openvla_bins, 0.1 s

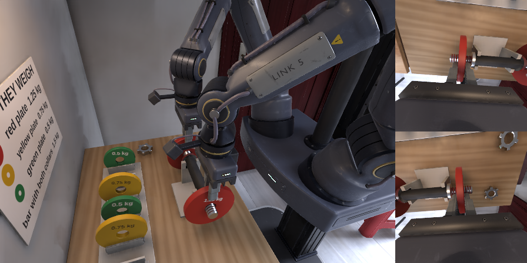R -31 25 645, -4 82 57, -30 -55 78, 15. L 30 134 490, -4 83 56, -30 -55 78, 15. Base. Camera 521, 4 -82 -57

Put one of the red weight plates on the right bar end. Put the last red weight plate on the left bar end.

129 130 125 128 128 128 1 127 126 131 128 128 128 0 128 128 128
